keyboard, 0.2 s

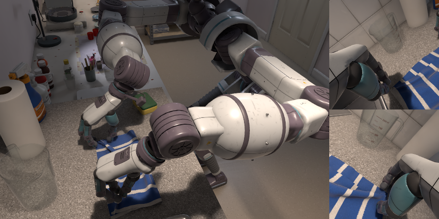R -201 656 655, -3 100 -1, -94 -3 -35, 31, tips 21 32 153, 30 84 155, 6 83 154. L -103 585 404, -4 100 2, 99 3 11, 0, tips 20 -51 152, 30 -65 155, 6 -64 154. Camera 832, 1 63 78, 100 -1 0

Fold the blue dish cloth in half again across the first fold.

R> a1 x1
